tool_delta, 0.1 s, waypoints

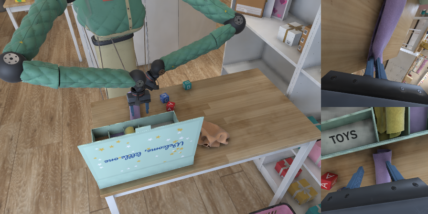R -145 907 932, -3 100 -4, -96 -4 -27, 64. L -183 932 1109, -67 72 -19, -69 -70 -19, 7. Base. Camera 962, -3 68 73, 100 4 0

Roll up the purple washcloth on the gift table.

R496505498501503499500 L500500500500500500499 B500500500
